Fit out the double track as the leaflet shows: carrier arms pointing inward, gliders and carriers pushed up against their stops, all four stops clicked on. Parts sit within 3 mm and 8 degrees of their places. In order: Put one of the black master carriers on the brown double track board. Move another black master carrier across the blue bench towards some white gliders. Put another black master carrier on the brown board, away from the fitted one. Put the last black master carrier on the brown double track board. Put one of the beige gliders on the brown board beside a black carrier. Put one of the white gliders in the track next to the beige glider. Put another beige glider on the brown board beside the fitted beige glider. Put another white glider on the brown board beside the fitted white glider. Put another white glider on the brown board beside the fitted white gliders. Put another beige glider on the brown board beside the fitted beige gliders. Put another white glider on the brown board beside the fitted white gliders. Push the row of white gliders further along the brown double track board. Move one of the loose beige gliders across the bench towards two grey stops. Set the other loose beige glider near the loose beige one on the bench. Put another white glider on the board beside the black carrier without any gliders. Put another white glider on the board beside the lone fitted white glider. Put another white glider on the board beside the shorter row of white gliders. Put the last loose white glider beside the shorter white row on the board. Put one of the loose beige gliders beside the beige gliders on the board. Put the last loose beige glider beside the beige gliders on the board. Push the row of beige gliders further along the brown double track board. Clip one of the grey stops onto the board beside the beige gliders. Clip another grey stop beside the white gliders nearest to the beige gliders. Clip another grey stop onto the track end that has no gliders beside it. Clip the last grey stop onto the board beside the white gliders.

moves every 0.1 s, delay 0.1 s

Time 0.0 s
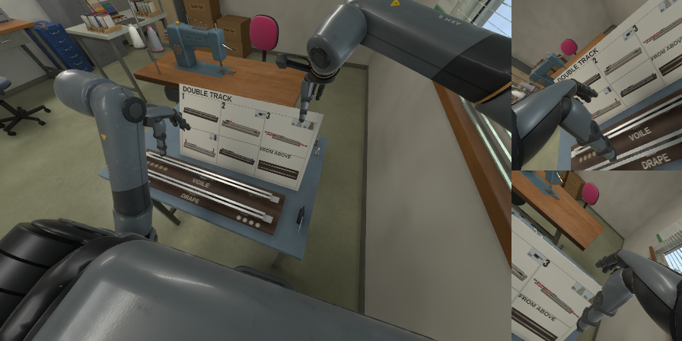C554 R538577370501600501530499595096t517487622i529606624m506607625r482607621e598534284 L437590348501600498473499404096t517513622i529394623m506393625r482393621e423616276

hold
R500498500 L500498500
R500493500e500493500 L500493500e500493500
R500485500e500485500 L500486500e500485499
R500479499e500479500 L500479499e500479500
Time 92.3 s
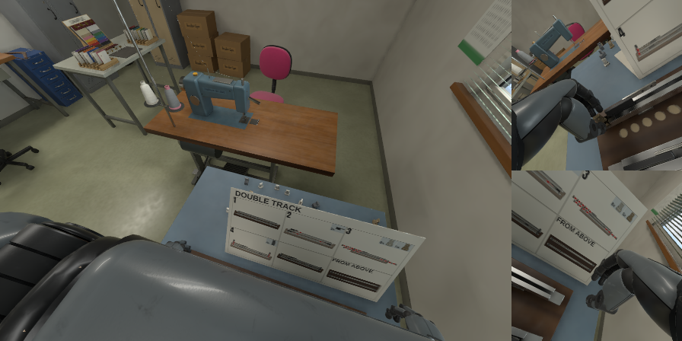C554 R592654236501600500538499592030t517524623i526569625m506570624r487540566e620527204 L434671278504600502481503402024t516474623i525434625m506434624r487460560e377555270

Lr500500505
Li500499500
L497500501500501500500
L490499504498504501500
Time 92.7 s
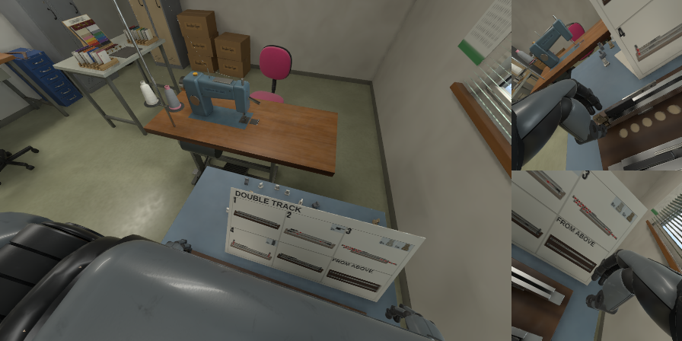C554 R593654235501600500538499592030t517524623i526569625m506570624r487540566e620527204 L434671278504600502481503402029t516477623i526431625m506430624r487460566e377555270

L487500508497506502500
L490503514498506502500
L494506516499505501500
L499507513
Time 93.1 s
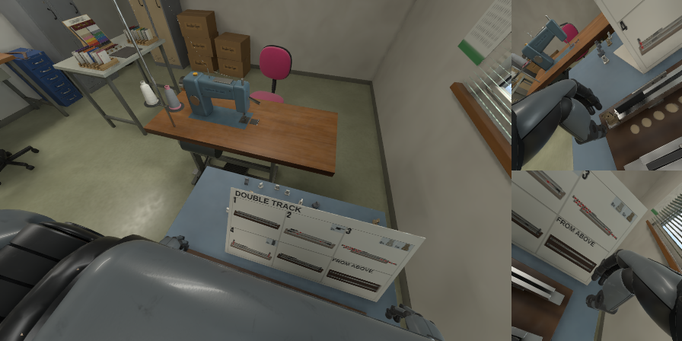C554 R593654235501600500538499592030t517524623i526569625m506570624r487540566e620527204 L429671282501600499473500404030t516477623i526430625m506430624r487460566e377550272

L501506507
L501503503
hold
hold
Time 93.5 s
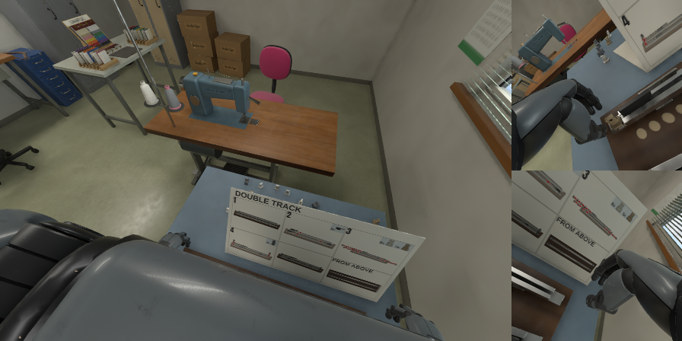C554 R593654235501600500538499592030t517524623i526569625m506570624r487540566e620527204 L429673285501600499472499404030t516477623i526430625m506430624r487460566e377551273

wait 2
L501500500
L504500500
L505500499
L505500499
L505501499
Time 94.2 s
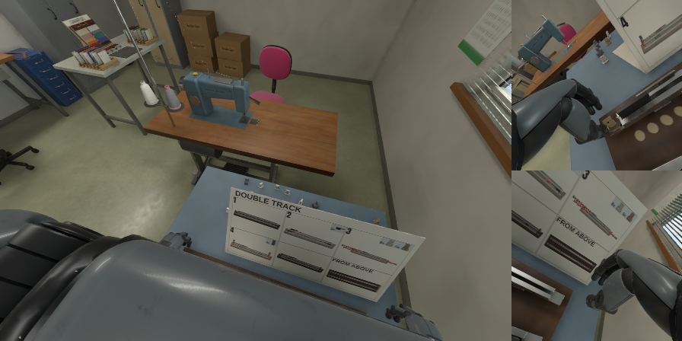C554 R593654235501600500538499592030t517524623i526569625m506570624r487540566e620527204 L431673285501600499472499404030t516477623i526430625m506430624r487460566e377552272

L505501499
L505501499
L505501498
L505500498
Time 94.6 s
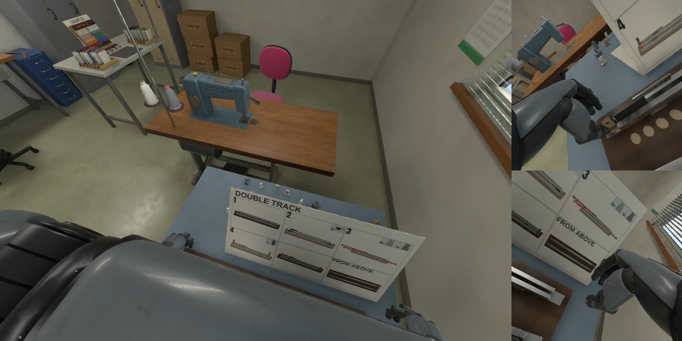C554 R593654235501600500538499592030t517524623i526569625m506570624r487540566e620527204 L433674285501600499472499404030t516477623i526430625m506430624r487460566e377554272

L505500498
L506500498
L506500497
L505500497
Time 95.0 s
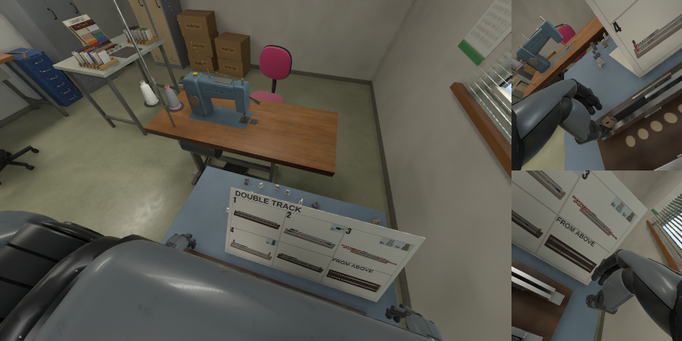C554 R593654235501600500538499592030t517524623i526569625m506570624r487540566e620527204 L435674284501600499472499404030t516477623i526430625m506430624r487460566e377555272

L505500498
L504500498
hold
Lt501499501
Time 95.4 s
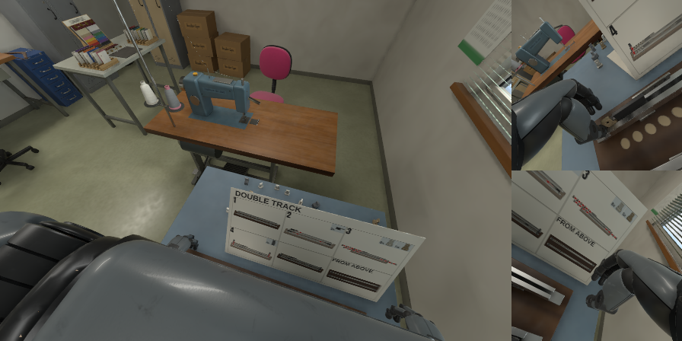C554 R593654235501600500538499592030t517524623i526569625m506570624r487540566e620527204 L437674283501600499472499404030t516477623i526430625m506430624r487460566e377557272

hold
Lt502500501
L500496500
L498486501t502500500
L498475506500501500500
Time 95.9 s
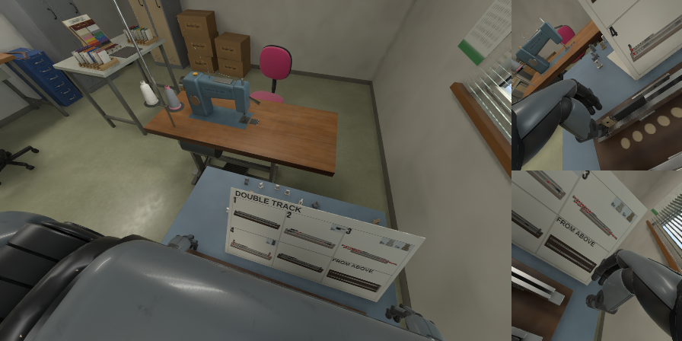C554 R593654235501600500538499592030t517524623i526569625m506570624r487540566e621527204 L437671283501600499472499404029t517476624i526430625m506430624r487460566e377554272

L502464517500503500500
L512466531500505500500t499500500
L527481544500508501500
L536495552500510501500
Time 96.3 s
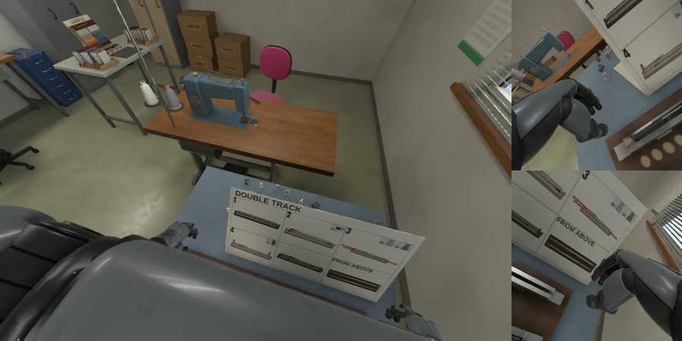C554 R592654236501600500538499592030t517524623i526569625m506570624r487540566e620527204 L442659295500600499465499406029t517476624i526430625m506430624r487460566e378542275

L538499555500511500500
L536499556500511500500
L536498555500510500500
L535502549500509500500
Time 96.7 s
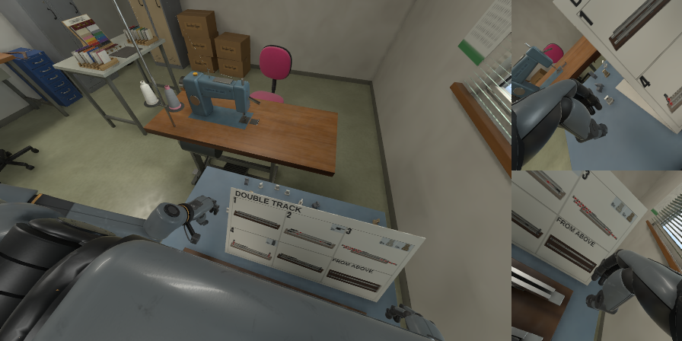C554 R593654235501600500538499592030t517524623i526569625m506570624r487540566e621527204 L457659316500600498452498412029t517476624i526430625m506430624r487460566e380550280

L527512537501507500500e512527523
L516519523501505500500
L506520510
L500515502
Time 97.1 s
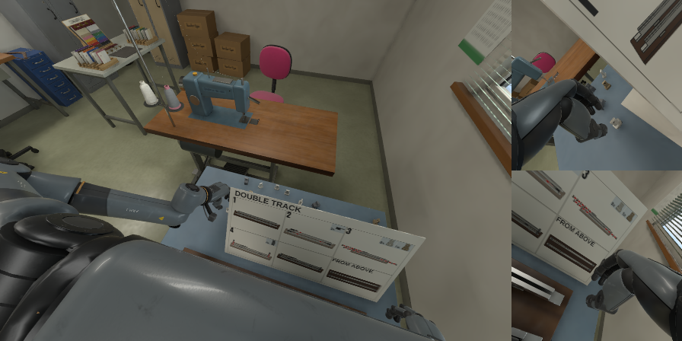C554 R592654235501600500538499592030t517524623i526569625m506570624r487540566e620527204 L467665330500600498443498418029t517476624i526430625m506430624r487460566e385563289

L498508499
hold
hold
hold
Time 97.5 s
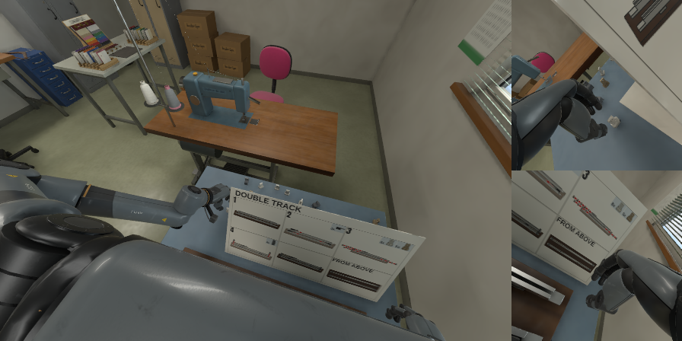C554 R592654236501600500538499592030t517524623i526569625m506570624r487540566e620527204 L467667330500600498444498417029t517476624i526430625m506430624r487460566e385565289

hold
hold
L502506499
L504513498
L505519498
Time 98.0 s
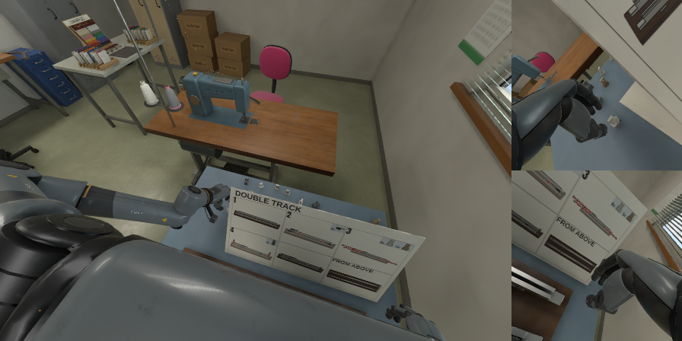C554 R593654236501600500538499592030t517524623i526569625m506570624r487540566e620527204 L467668330500600498444498417029t517476624i526430625m506430624r487460566e385566289

L504520498
L503516498
L502510499
L501505500
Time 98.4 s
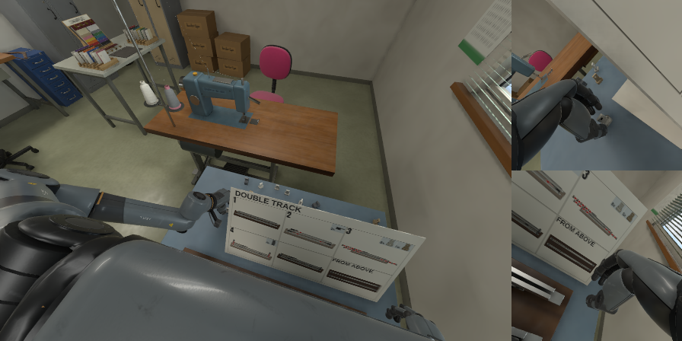C554 R592654235501600500538499592030t517524623i526569625m506570624r487540566e620527204 L468676329500600498444498417029t517476624i526430625m506430624r487460566e387573289

hold
hold
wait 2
Lt500494500i500505500m500504500
hold
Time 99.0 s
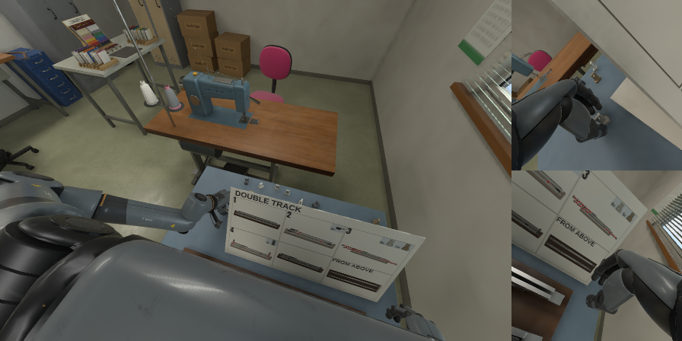C554 R593654235501600500538499592030t517524623i526569625m506570624r487540566e620527204 L469677329500600498444498417027t517475624i526431625m506431624r487460566e388574289

Lt500494500i499505500m500504501
Lt500494500i499506500m500505501
Lt500495500i499505500m500505500
Lt500495500i499506500m500506500
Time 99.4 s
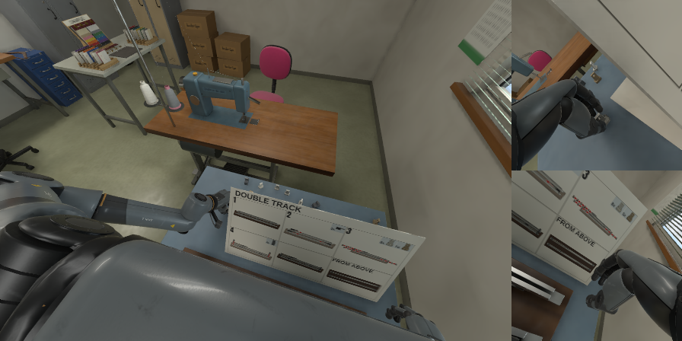C554 R592654235501600500538499592030t517524623i526569625m506570624r487540566e620527204 L469677329500600498444498417014t517468624i525438625m506436625r487460566e388574289

Lt500494500i499506500m500506500
Lt500494500i499506500m500506500
Lt500494499i499506499m500506499
Lt500499499i500502499m500506499
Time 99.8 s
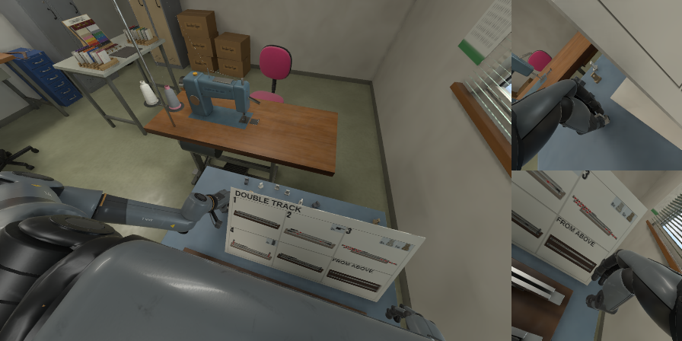C554 R592654236501600500538499592030t517524623i526569625m506570624r487540566e620527204 L469677329500600498444498417003t517463624i524444625m506443625r487460566e388574289

L500495500t501493498i500504499m500503499
L500486500t502487496i500505498m500504498r500500497
L499473500t502483495i499507498m500504497
L499459499t502485495i499508497m500506497r500500497
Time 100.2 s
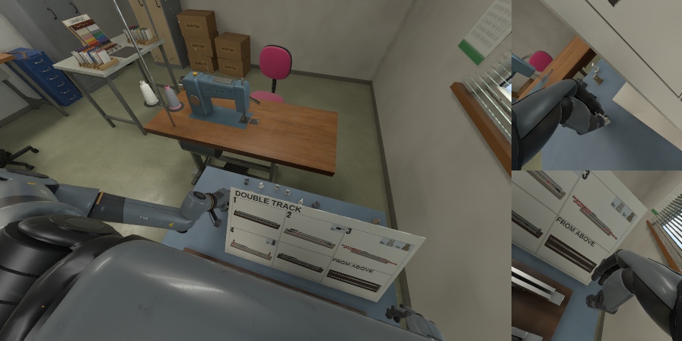C554 R593654235501600500538499592030t517524623i526569625m506570624r487540566e620527204 L469673329500600498444498417000t517462624i524445625m506444625r487460565e387572289

L494457488500498500500i499509497m500507497r500500497e489462495
L483465470501494499500r500500497e487461484
L474478456501491499500r500500497
L468491449501490499500
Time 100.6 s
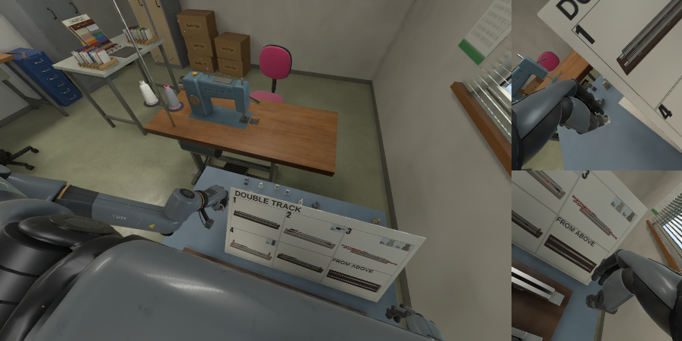C554 R592654235501600500538499592030t517524623i526569625m506570624r487540566e620527204 L463657321501600499449500414000t517461624i524445625m506445625r487460561e382557286

L466499447500490500500r500499497
L466501447500489500500
L467502446500489499500
L466503445501489499500r500499499
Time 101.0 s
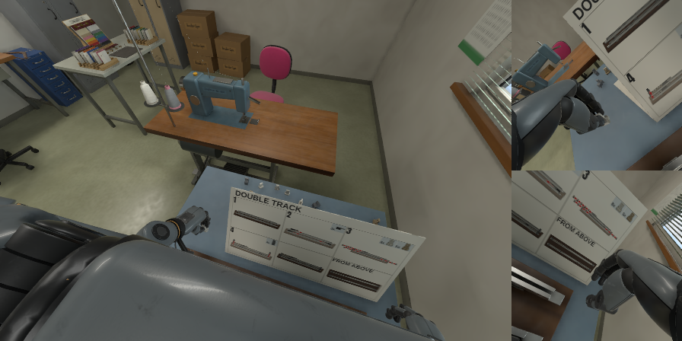C554 R593654235501600500538499592030t517524623i526569625m506570624r487540566e620527204 L450655299501600501463501407000t517461624i524445625m506445625r487459558e379545276

L465503444501489500500
L465502443500489500500
L466503443500489500500
L466506444501490500500
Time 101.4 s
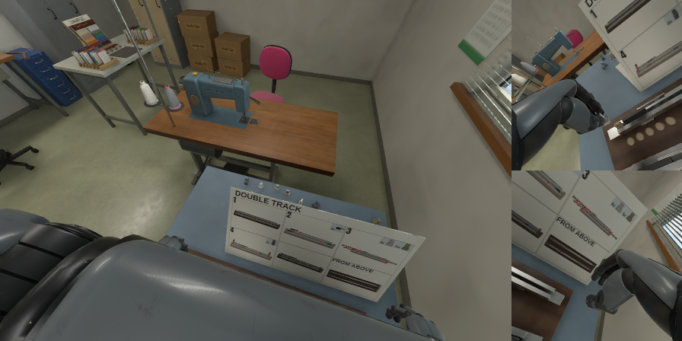C554 R593654236501600500538499592030t517524623i526569625m506570624r487540566e620527204 L435656275502600503478503402000t517461624i524445625m506445625r487458557e378541271

L474515454501492499500
Re500500499 L486527472500495500500e496532489
L496530486499497500500
L501523496
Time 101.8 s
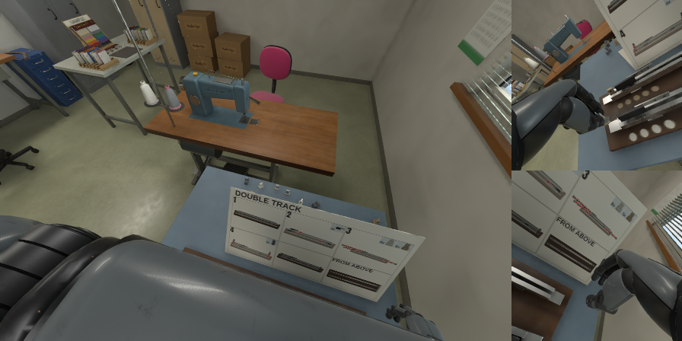C554 R593654236501600500538499592030t517524623i526569625m506570624r487540566e620527204 L426664260502600504488505401000t517461624i524445625m506445625r487458557e376550266

L501514499
L501506500
hold
hold
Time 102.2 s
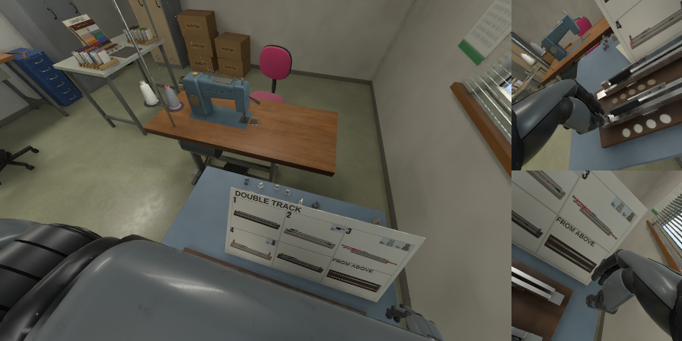C554 R592654235501600500538499592030t517524623i526569625m506570624r487540566e620527204 L426669259502600504489504401000t517461624i524445625m506445625r487458557e376557264

hold
hold
L500500500500499500500
L501501500499496500500
L503502500499496500500
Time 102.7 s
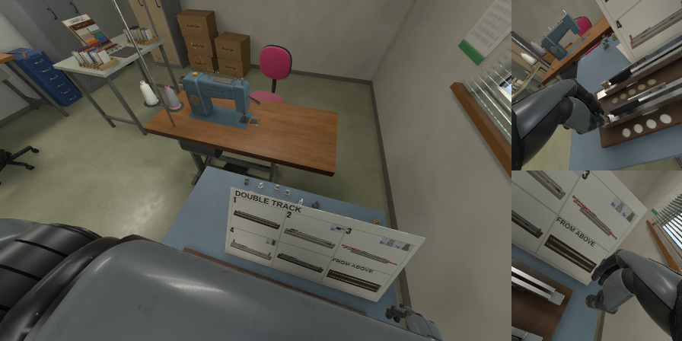C554 R593654235501600500538499592030t517524623i526569625m506570624r487540566e620527204 L426669259502600503490504401000t517461624i524445625m506445625r487458557e376557264

L503502500
L502501500500499500500
hold
hold
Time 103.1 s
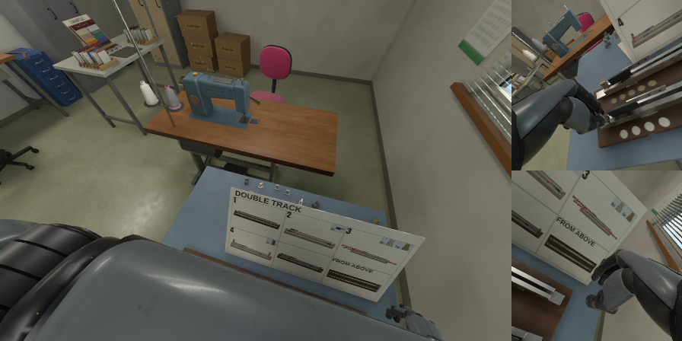C554 R592654235501600500538499592030t517524623i526569625m506570624r487540566e620527204 L427670259502600503494503400000t517461624i524445625m506445625r487458557e376558263

hold
Lt501493498i500504498m500503498
Lt500501500i500501500m500501500
Li500499500m500499500
Lt500501500i500498500m500498500
Lt500501500i500498500m500498500
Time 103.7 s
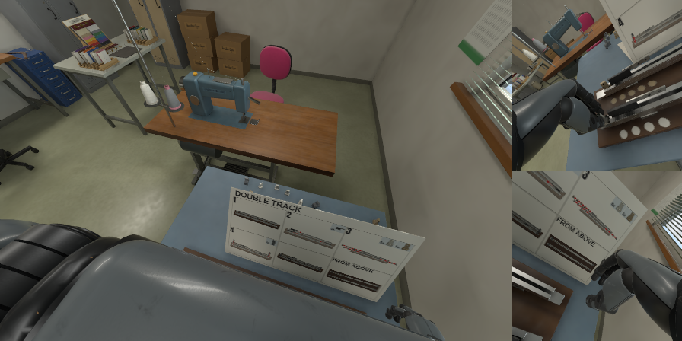C554 R592654235501600500538499592030t517524623i526569625m506570624r487540566e620527204 L427670259502600503494503400002t517463624i524444625m506444625r487458557e376558263

Lt500502500i500497500m500497500
Lt500508500i501493500m500492500r500501503
Lt500512499i501488499m500488499r500501505
Lt500511499r500501505
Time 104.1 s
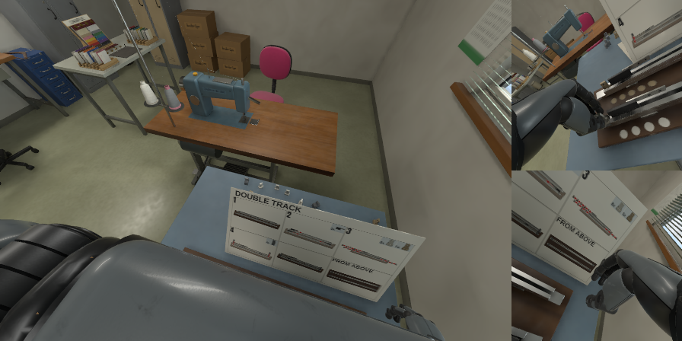C554 R592654236501600500538499592030t517524623i526569625m506570624r487540566e620527204 L427670259502600503494503400013t517467624i525438625m506438625r487459559e376558263

Lr500501506
Lt500503500i500498500
Lr500500503
L497500501499504500500r500500502
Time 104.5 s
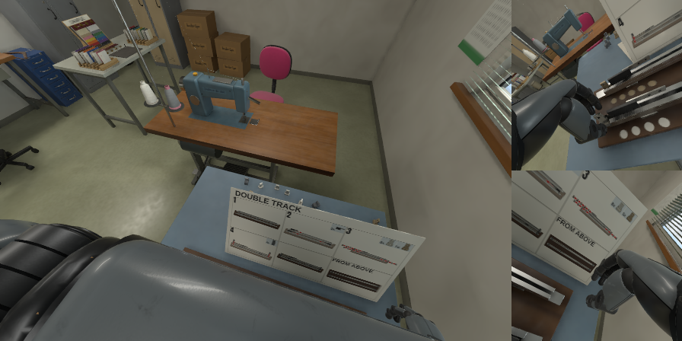C554 R592654235501600500538499592030t517524623i526569625m506570624r487540566e620527204 L427670259502600503494503400029t516476623i526430624m506430624r487460565e376558263

L490500504498511500500
L487502509497515501500
L490505516497514501500
L496506517498510501500
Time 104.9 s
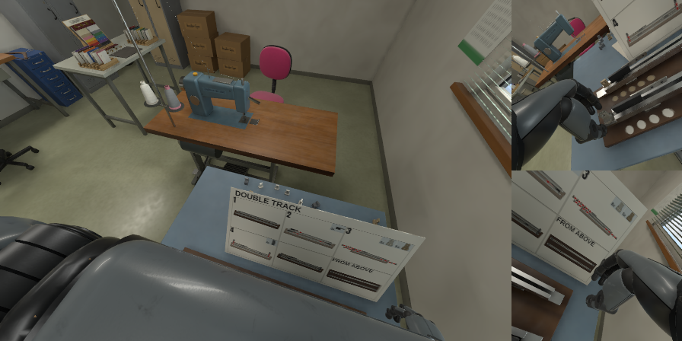C554 R592654236501600500538499592030t517524623i526569625m506570624r487540566e620527204 L424670261501600500480500402030t516476623i526430624m506430624r487460567e376553266

L500506513
L502504507
L501502503
hold
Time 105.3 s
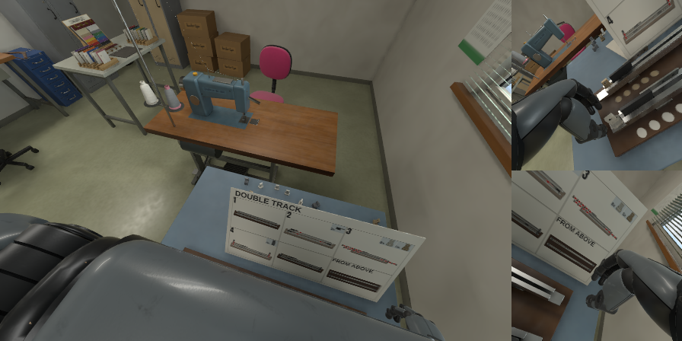C554 R592654235501600500538499592030t517524623i526569625m506570624r487540566e620527204 L423673266500600498472498404030t516476623i526430624m506430624r487460567e376552268

hold
hold
hold
L502500499
L504501499
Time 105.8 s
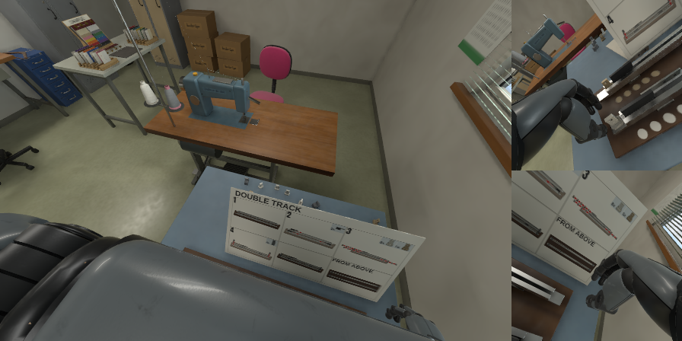C554 R593654235501600500538499592030t517524623i526569625m506570624r487540566e620527204 L423673266500600498472498404030t516476623i526430624m506430624r487460567e376552268

L505501498
L505500498
L505500498
L506500498
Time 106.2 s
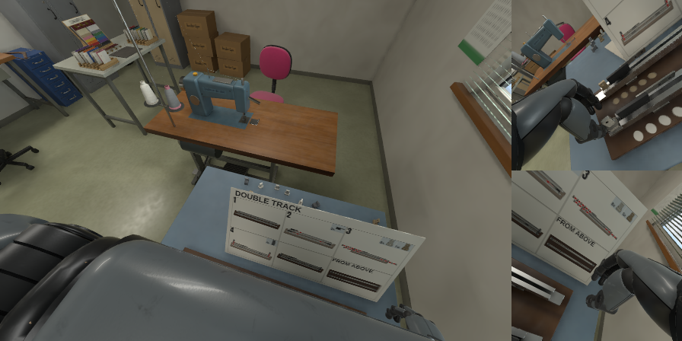C554 R593654235501600500538499592030t517524623i526569625m506570624r487540566e620527204 L425673266500600498472499404030t516476623i526430624m506430624r487460567e376553268

L506500498
L505500498
L505500498
L505501498
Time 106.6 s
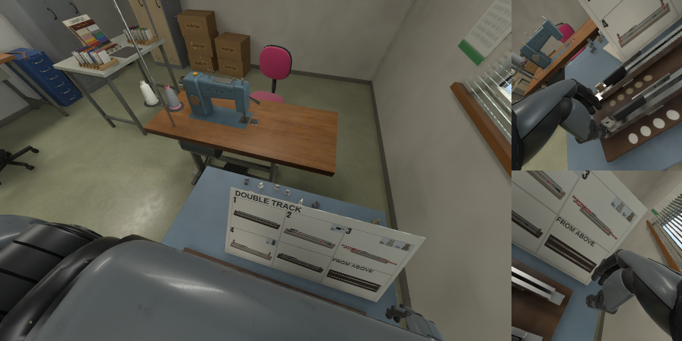C554 R592654235501600500538499592030t517524623i526569625m506570624r487540566e620527204 L428673265500600498472498404030t516476623i526430624m506430624r487460567e376555267

L505501498
L505500498
L506500499
L506500499
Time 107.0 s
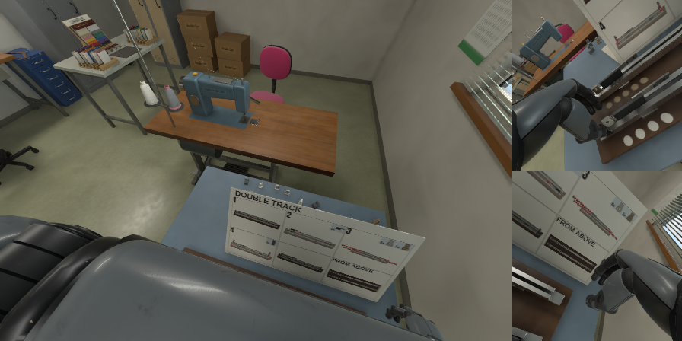C554 R593654236501600500538499592030t517524623i526569625m506570624r487540566e620527204 L430673264500600498472498404030t516476623i526430624m506430624r487460567e376557267

L504500500
L502500500
hold
Lt501500500
hold
L499494500
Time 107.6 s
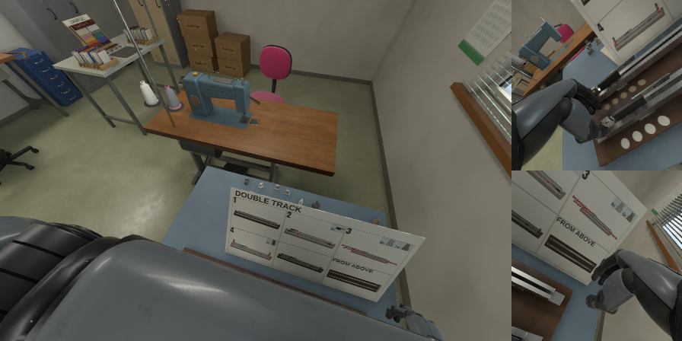C554 R593654235501600500538499592030t517524623i526569625m506570624r487540566e620527204 L431674264500600498472498404030t516476623i526430624m506430624r487460567e376557266

L498483501t502499500
L498471508499503500500
L501462519498510500500t500499500
L509467533497518500500
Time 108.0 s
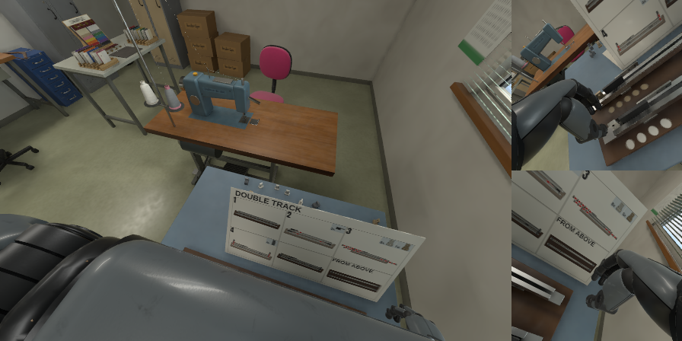C554 R593654236501600500538499592030t517524623i526569625m506570624r487540566e620527204 L431667265500600498470498405029t517476623i526430624m506430624r487460567e376549268

L518484546495526501500t499500500
L524497552494531501500
L525500552494532502500
L521499545496527502500
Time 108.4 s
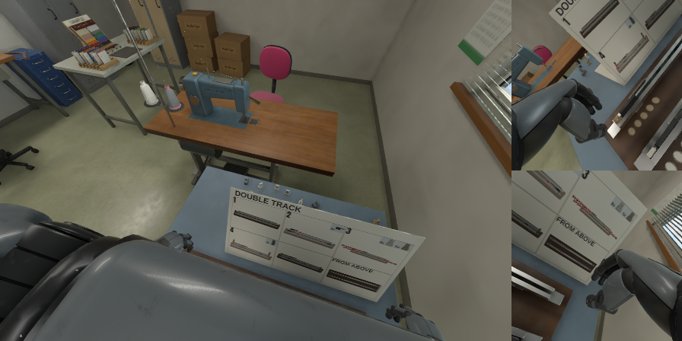C554 R592654235501600500538499592030t517524623i526569625m506570624r487540566e620527204 L437658283497600492439491421029t517476623i526430624m506430624r487460567e380533275

L516499531498519501500
L511499521500514500500
L509500517500512500500
L509500517500511500500e499512499
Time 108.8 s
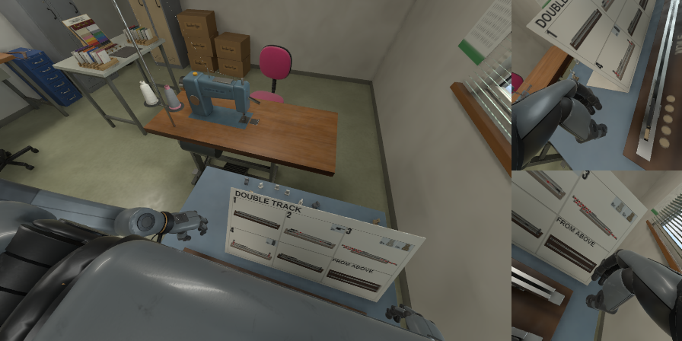C554 R592654235501600500538499592030t517524623i526569625m506570624r487540566e620527204 L445658297492599490417487445029t517476623i526430624m506430624r487460567e380535277

L509500519500511500500e496515497
L513500528500518499500
L521499541501526498500
L524498548502531496500
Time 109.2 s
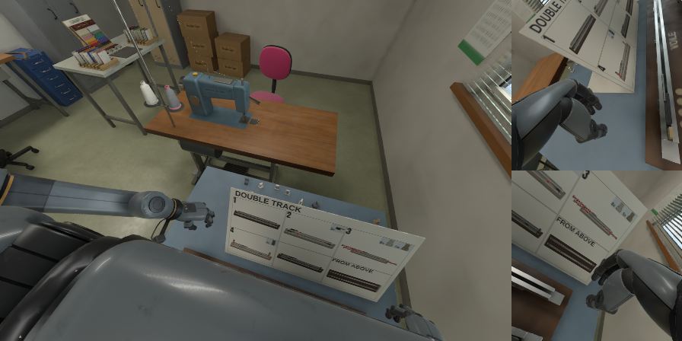C554 R593654236501600500538499592030t517524623i526569625m506570624r487540566e620527204 L449658307489599491408487463029t517476623i526430624m506430624r487460567e379543278

L523498549502532495500
L522498546501532494500
L521498542501532494500
L522499535500532495500
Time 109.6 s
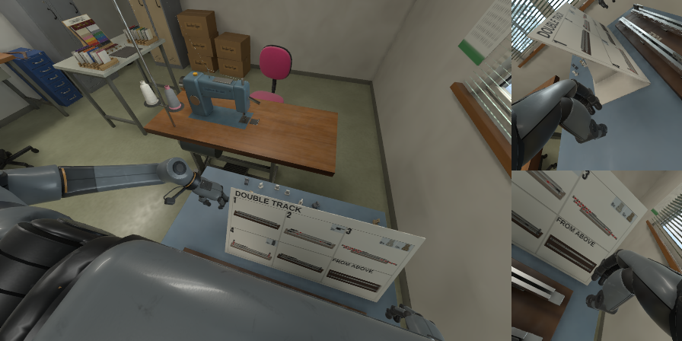C554 R593654235501600500538499592030t517524623i526569625m506570624r487540566e620527204 L461657329495600498401496515029t517476623i526430624m506430624r487460567e385568288

L523499530500532496500
L523500526500532498500
L522500522500532499500
L523500517499532499500
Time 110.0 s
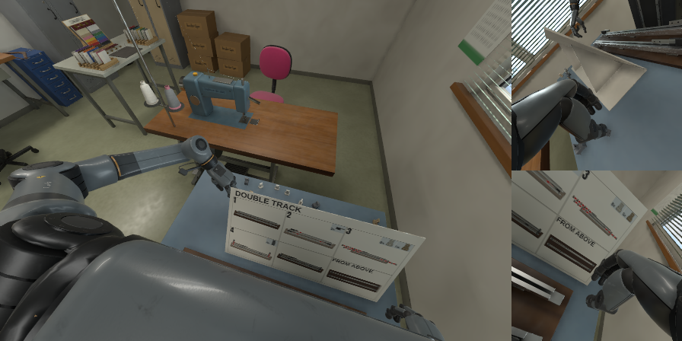C554 R593654235501600500538499592030t517524623i526569625m506570624r487540566e620527204 L470657341501600499416501555029t517476623i526430624m506430624r487460567e397578299

L523501513500532500500
L523501509501532501500
L523501506501532501500
L524501503501533501500
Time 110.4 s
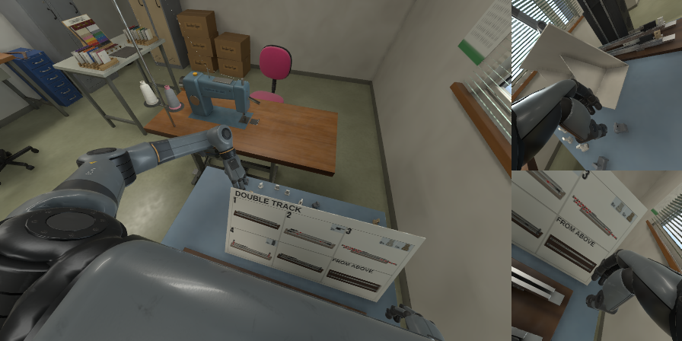C554 R593654235501600500538499592030t517524623i526569625m506570624r487540566e620527204 L482658347501600498457502590029t517476623i526430624m506430624r487460567e420582316

L524501502501532501500
L524502502502532501500
L524504503502532501500
L521510502501528501500
